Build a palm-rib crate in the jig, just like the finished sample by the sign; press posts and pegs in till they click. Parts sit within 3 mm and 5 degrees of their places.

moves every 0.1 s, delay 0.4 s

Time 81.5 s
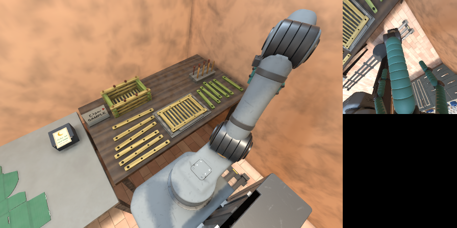C554 R601636382500600500580500560128e567548335

hold
B500496500
B500487500
B500474500
B500462500
B500451500
B500443500
B500438500
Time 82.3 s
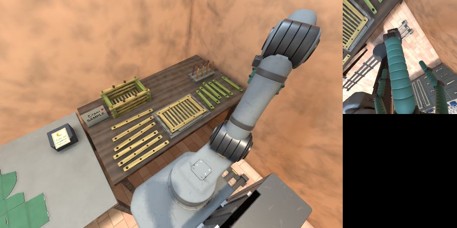C554 R601635382500600501580499560128e567548335

B500436500
B500436500
B500439500
B499446500
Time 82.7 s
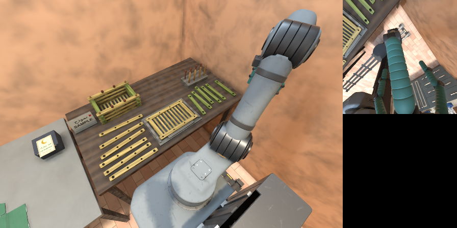C554 R601636382500600500580500560128e565548333

B499454500
B500464500
B501476500
B500490500
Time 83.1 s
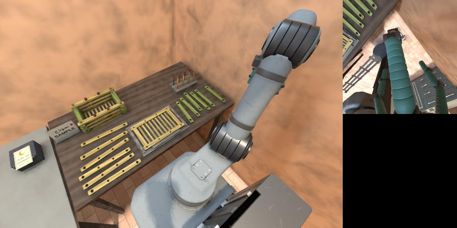C554 R601636381500600500580500560128e565548333

hold
hold
hold
hold
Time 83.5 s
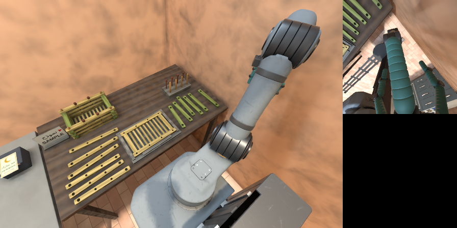C554 R601636381500600500580500560128e566548334

hold
hold
hold
hold
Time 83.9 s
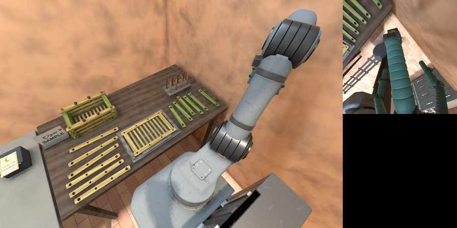C554 R601636382500600500580500560128e568548335

hold
R494502506501501499460
R486504513502501499460
R475508524503502497460
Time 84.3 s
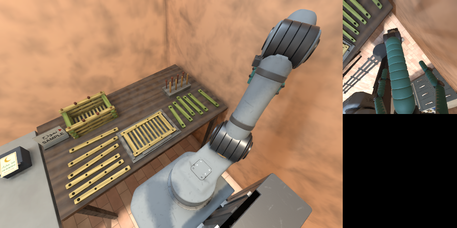C554 R601636382500600500580500560128e568548335

R467511533504503496460
R461513538505503496460
R460513538506503496460
R460512538506503496460
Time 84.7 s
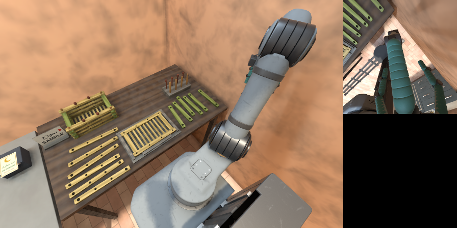C554 R597637385501600502581498559120e566548336

R460512538506503496460
R459514537506503495466
R459515535506503495500
R458515534506503496500
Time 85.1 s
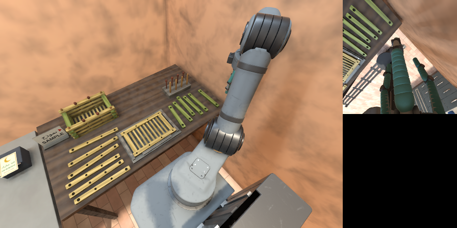C554 R581643401508599509583489554084e556548343

R457516532506503496500
R456517530506503495500
R455518528507504495500
R454519526509505493500
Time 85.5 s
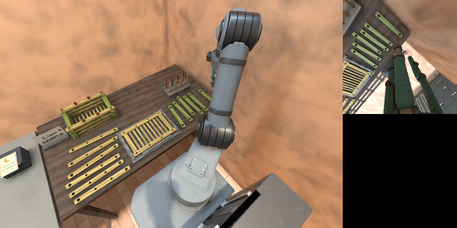C554 R563649417515598516585479549048e544549352

R454519523511507491500e458513518
R453520521513508490500e454516517
R454521520514508490500
R452521518514507490500
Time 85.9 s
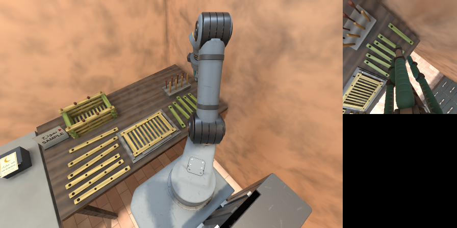C554 R544657429523594524585469541046e529553361

R451521516514508489500
R451522513514508489500
R451522510514508489500
R452522509514507489500
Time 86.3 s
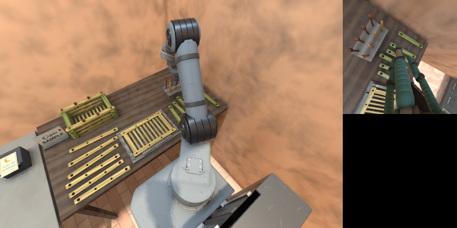C554 R524666438539585536584451525046e510561370

R455521508513507490500
R466516505510506492500
R479510503507503495500
R492505501504501498500
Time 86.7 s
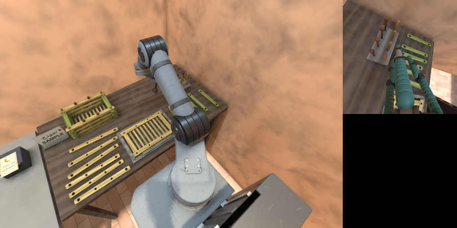C554 R503676443556570545577436504046e485577375

hold
hold
R500500501
hold
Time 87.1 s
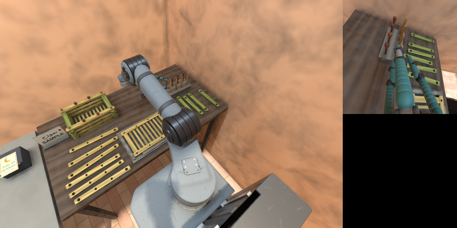C554 R490682445565558549570429491046e467596375

hold
hold
R503503502500500499496
R507506505
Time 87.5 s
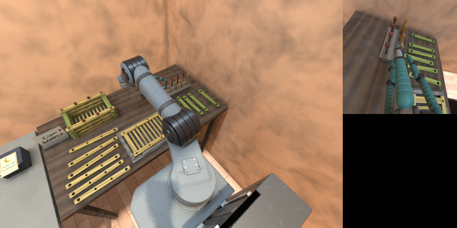C554 R490682445565558549570429490046e466597375

R511510509
R514512511500500500506
R515514512
R514513511
R512511509
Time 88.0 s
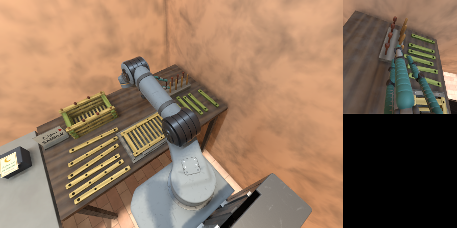C554 R491683446566557549569429490046e466599376

R508508507
R504505504
hold
hold
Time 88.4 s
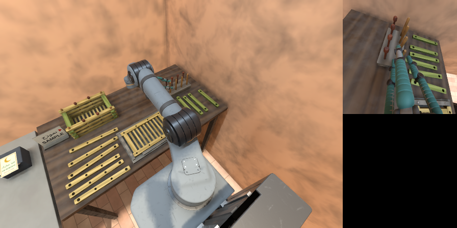C554 R497689451566557549569428490042e470605379

hold
R500500500500500500460
R500500500500500500460
R500500500500500500460
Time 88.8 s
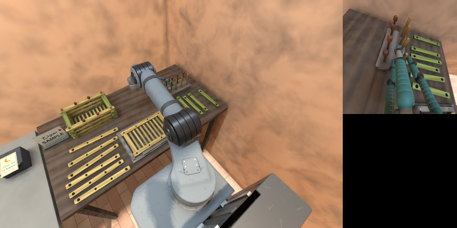C554 R499691453566557549569429490042e472607380

hold
hold
hold
hold
hold
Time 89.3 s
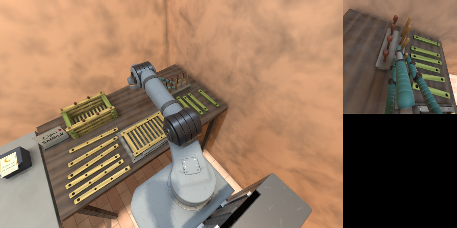C554 R499691453566557549569429490030e472607380

hold
hold
R500496500
R500488500
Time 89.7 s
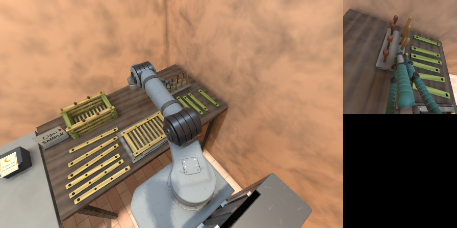C554 R499691453566557549569429490019e472607380

R500476499
R499463497
R495461487500501500500
R489470471
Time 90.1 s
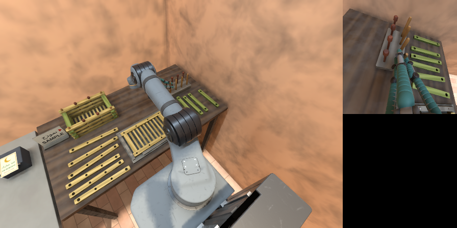C554 R499691452566557549569429490018e472607380

R483484458500502499500
R481496452
R480504451
R480506450499502500500
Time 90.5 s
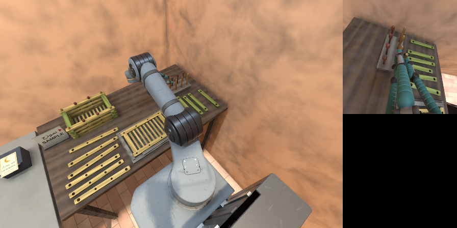C554 R498677450565557550570429490017e472594378

R481506449499503500500
R480506449
R480507450
R480507450500502500500
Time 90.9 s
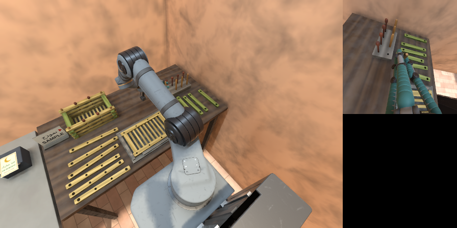C554 R491674432566557549569429489017e465585369

R480506449
R480506449499502500500
R480506450499502500500
R479506449499502500500
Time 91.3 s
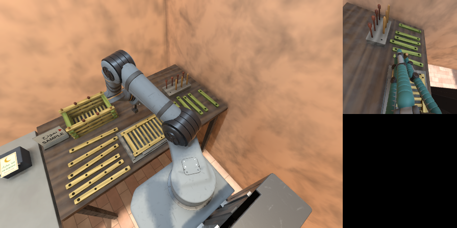C554 R483676410567557548569429488017e456582358

R480506449499502500500
R480506449499502500500
R480506450
R480506450500502500500
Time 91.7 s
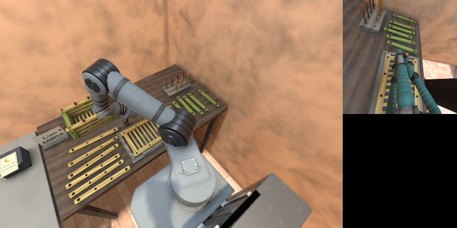C554 R475678389567557547569429487017e445582345

R480506449
R480507449499502500500
R481506451499502500500
R482506454499502500500
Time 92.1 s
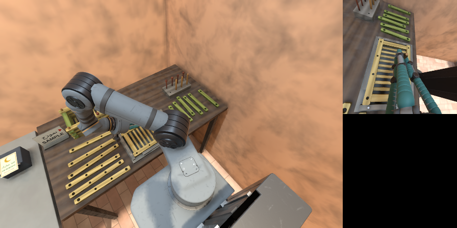C554 R466681368568557546569429486017e436583329

R485508463
R492510478
R497510491
hold
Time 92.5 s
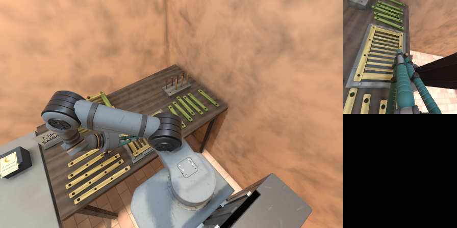C554 R458683347569557545568429484017e428586313

hold
hold
R500500499
hold
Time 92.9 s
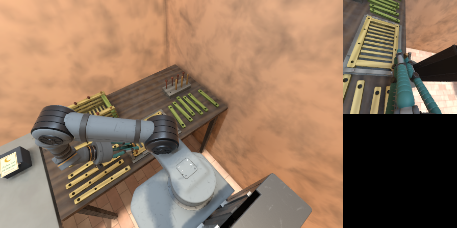C554 R454686337570557544568429484017e424590305

hold
hold
R499502501
R499505501501500501500
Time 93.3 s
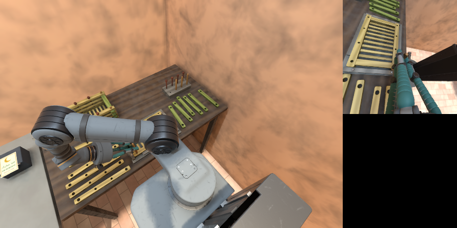C554 R454687336570557543568429484017e424590305

R499506501
R498505501
R499505501
R500505500
R500505500
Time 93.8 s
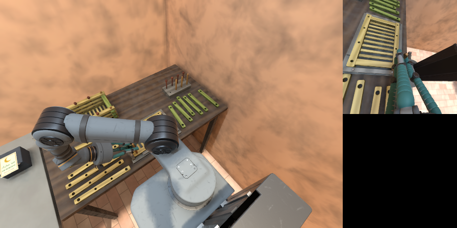C554 R454688336569557544569429483017e424591305

R500505500
R500506500
R500506500
R500506500
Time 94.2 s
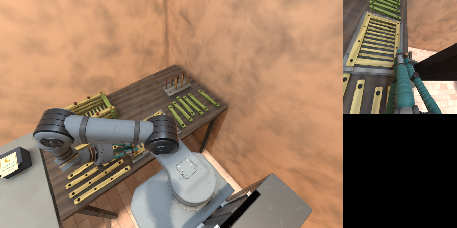C554 R453690337569557544569429483017e423593305

R500505500
R500504500
R500504500
hold
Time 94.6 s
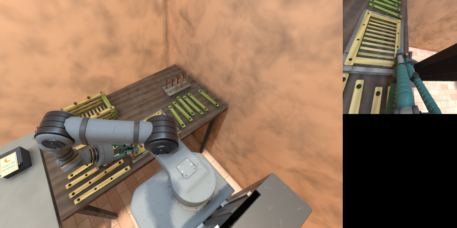C554 R453693337569557544569429483017e423595305

hold
R500500500
hold
hold
R500500500
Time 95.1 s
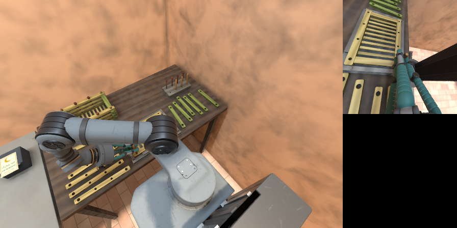C554 R453693337569557544569430483017e422596305

R500500500500500500529
hold
hold
R500500500
hold
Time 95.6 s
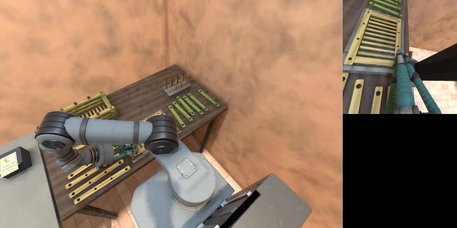C554 R453693337569558544569430484017e422595305

hold
R500499500
R500493500
R501483500
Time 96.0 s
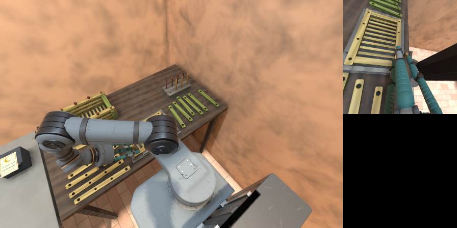C554 R453693337569558544569430484044e423595305

R502468503
R504460510
R511469526
R518485542501498499500
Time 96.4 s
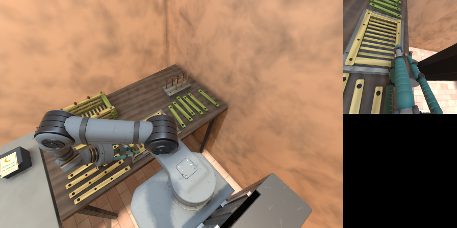C554 R453691337569558544569430484047e423594305

R521496551
R521501552500498499500
R522502552500497499500
R522503552
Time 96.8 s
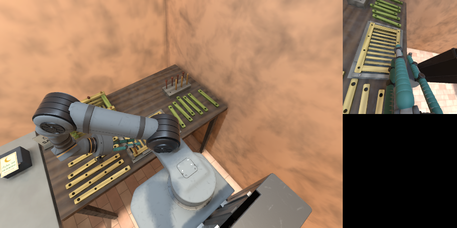C554 R456678345568558544570430484047e428582310

R521503552501497500500
R521503552501497500500
R521503552500497500500
R521503552500497500500
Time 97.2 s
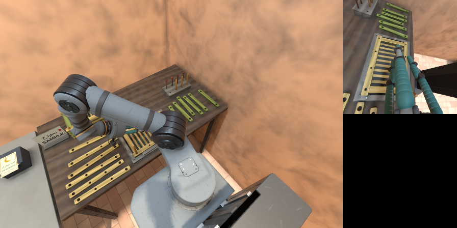C554 R466678366567558546569429487047e435580326

R521503552501497500500
R520503552501497500500
R520503552501497500500
R521503552500497500500
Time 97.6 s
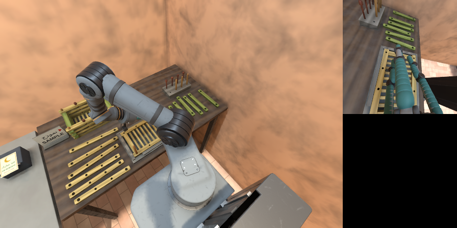C554 R475679388566558548570429489047e444581342

R521503552500497500500
R521503553501496500500
R521503553
R521503552501497500500
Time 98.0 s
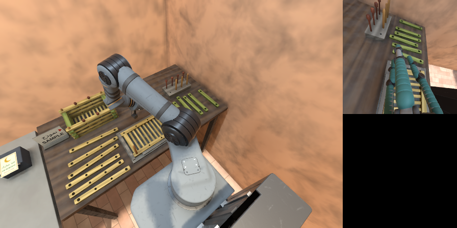C554 R483680410565557550570429491047e454584356

R520502551500497500500
R519502547500496500500
R514502536
R509501523
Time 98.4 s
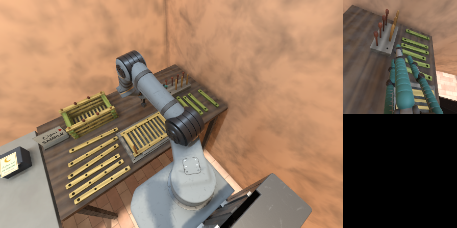C554 R492682432563557552570429493047e464588369

R502500511
R500500503
hold
hold
